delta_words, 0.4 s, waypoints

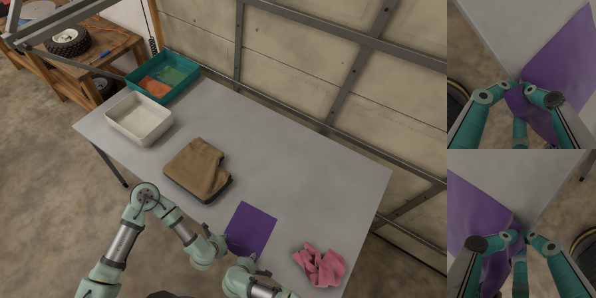R 105 1121 194, 29 86 41, -50 50 -70, 2, tips 0 -14 147, 6 2 149, -6 1 149. L -5 1122 276, 30 86 40, 51 -50 70, 3, tips 0 6 149, 9 -7 148, -8 -8 148. Base. Camera 1959, 0 83 56, 100 0 0

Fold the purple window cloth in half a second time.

R right 0 open 1t500513495i482491489m518492489 L down 1 close 3t500484492i486510492m513511491 B500500500
